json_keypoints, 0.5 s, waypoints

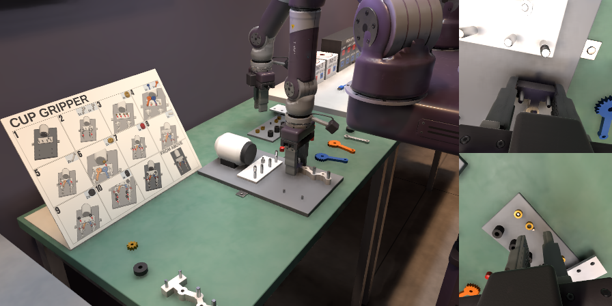R 548 -174 86, 1 0 -100, 86 -50 0, 22. L 311 10 27, -1 0 -100, 0 -100 0, 47. Base. Camera -127 858 571, 54 -69 -47, -79 -61 -2
{"right": {"points": [546.9, -174.8, 206.5, 529.4, -163.9, 86.4, 565.6, -184.9, 86.6]}, "left": {"points": [311.8, 9.5, 146.8, 311.0, -23.8, 26.8, 311.1, 43.1, 26.8]}, "base": [0.0, 0.0, 0.000]}

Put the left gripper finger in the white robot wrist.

{"right": {"points": [547.4, -175.0, 206.3, 529.9, -164.2, 86.3, 566.1, -185.3, 86.4]}, "left": {"points": [311.7, 9.7, 145.2, 311.4, -30.0, 25.1, 311.3, 49.9, 25.3]}, "base": [0.1, -0.1, 0.000]}
